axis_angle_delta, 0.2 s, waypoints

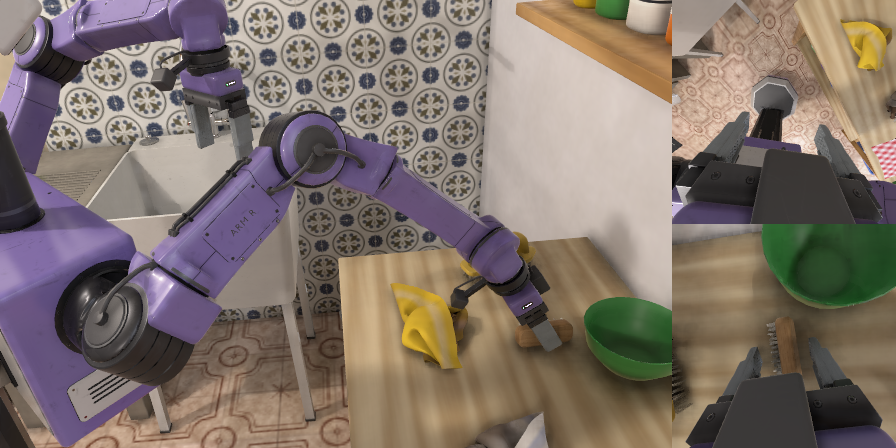R 624 -488 29, 38 -32 -87, -64 -77 0, 68. L 355 -53 357, 0 0 -100, 0 -100 0, 94. Camera -105 -764 684, 60 62 -51, 68 -73 -8

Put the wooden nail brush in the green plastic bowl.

right position: 0.0 0.0 -0.7; rotation: -0.18 -0.95 0.27 0.1
left position: 0.0 0.0 0.0
